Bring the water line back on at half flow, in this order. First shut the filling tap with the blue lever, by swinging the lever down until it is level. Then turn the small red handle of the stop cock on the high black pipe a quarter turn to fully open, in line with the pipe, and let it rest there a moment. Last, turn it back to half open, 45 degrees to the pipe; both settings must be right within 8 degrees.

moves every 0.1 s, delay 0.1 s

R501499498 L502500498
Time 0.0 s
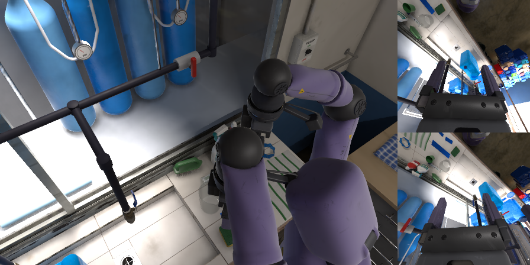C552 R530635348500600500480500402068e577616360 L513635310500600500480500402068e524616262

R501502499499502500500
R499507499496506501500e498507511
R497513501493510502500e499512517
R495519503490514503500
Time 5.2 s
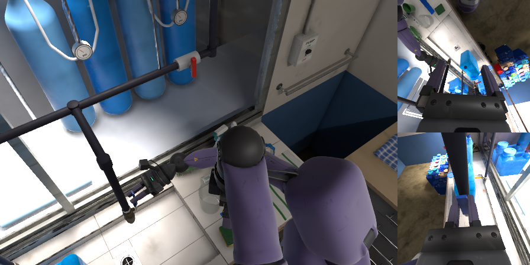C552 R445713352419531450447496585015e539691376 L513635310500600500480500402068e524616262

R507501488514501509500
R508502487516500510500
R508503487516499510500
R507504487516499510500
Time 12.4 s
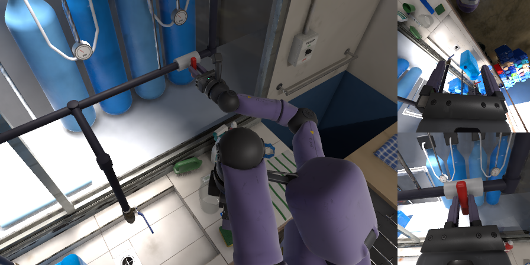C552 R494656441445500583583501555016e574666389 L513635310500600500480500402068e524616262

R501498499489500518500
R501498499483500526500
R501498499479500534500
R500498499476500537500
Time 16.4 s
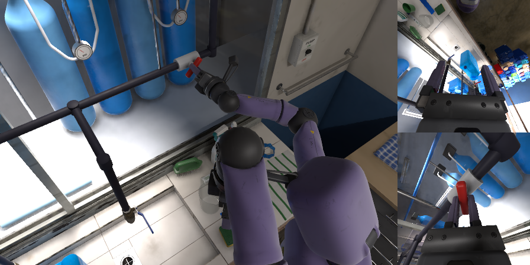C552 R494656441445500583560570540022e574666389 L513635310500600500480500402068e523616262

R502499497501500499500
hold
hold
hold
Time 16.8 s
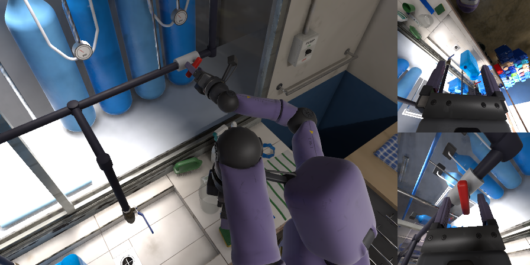C552 R494656441445500583561569540050e574666389 L512635310500600500480500402068e524616262

hold
hold
hold
R506499490500500500518
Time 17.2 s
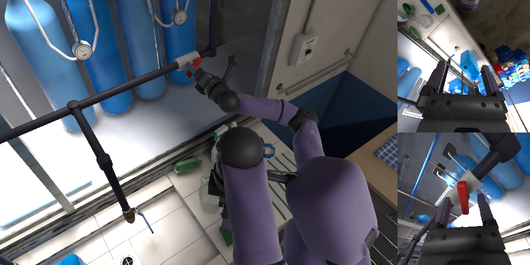C552 R494656441445500583561569540050e574666389 L513635310500600500480500402068e524616262

R512499481
R519498472
R524498465e521497496
R524499465e520498495
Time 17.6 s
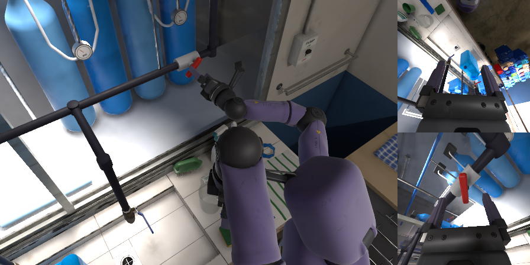C552 R500656432445500583561569540068e580664388 L513635310500600500480500402068e524616262

R520499469e516498495
R514500478e510500497
R508500487
R503499494
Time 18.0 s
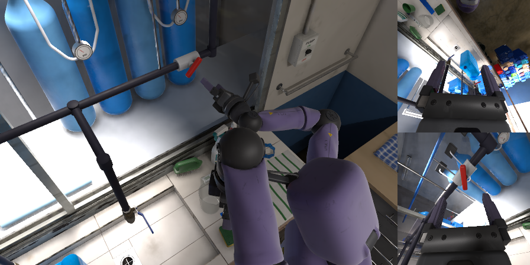C552 R507656420445500583561569540068e589663385 L513635310500600500480500402068e524616262

hold
R502499497
hold
hold
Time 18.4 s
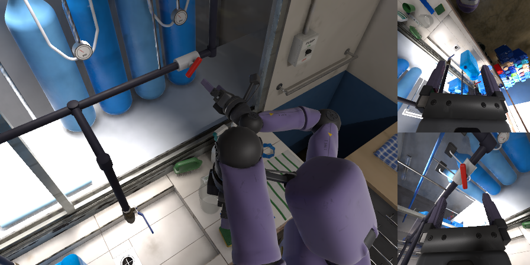C552 R507656420445500583561569540068e589663385 L512635310500600500480500402068e524616262

hold
hold
hold
hold
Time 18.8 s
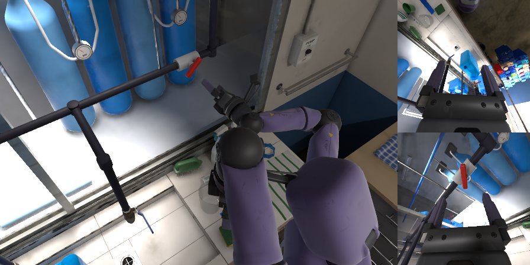C552 R508656420445500583561569540068e589663385 L513635310500600500480500402068e524616262

hold
hold
hold
hold
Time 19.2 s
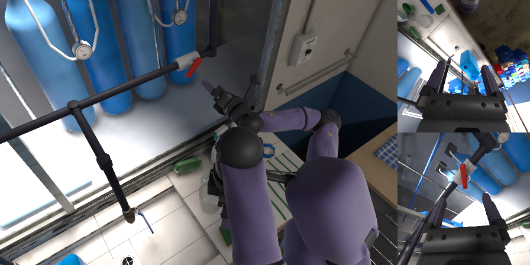C552 R508656420445500583561569540068e589663385 L513635310500600500480500402068e524616262

hold
hold
hold
hold
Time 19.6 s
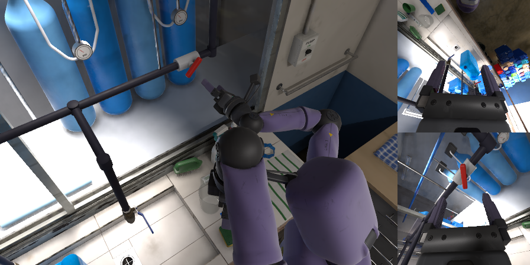C552 R508656420445500583561569540068e589663385 L513635310500600500480500402068e524616262

done
